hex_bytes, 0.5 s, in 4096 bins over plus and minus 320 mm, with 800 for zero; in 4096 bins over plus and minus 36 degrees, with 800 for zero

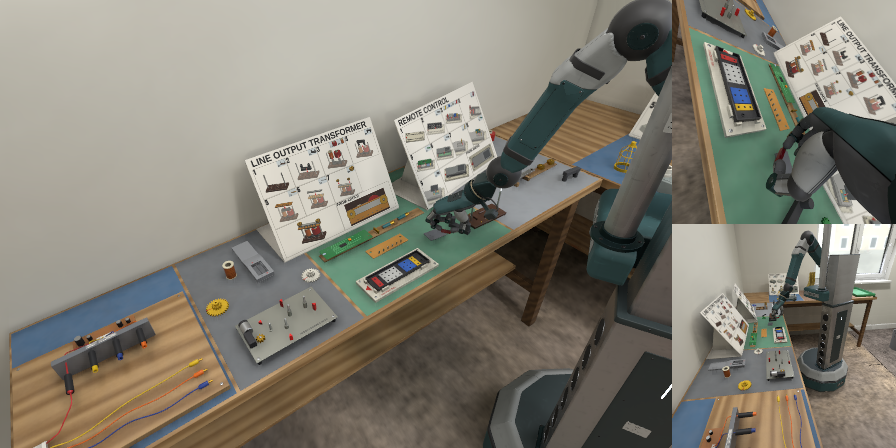R 254 720 873, 3 100 7, -92 0 38, 12, tips 17 28 106, 18 64 108, 7 44 67. Base. Camera 785, -4 61 79, 100 6 0

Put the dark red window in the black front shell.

7969917927FD806826E82800800800800800800800800800800800800
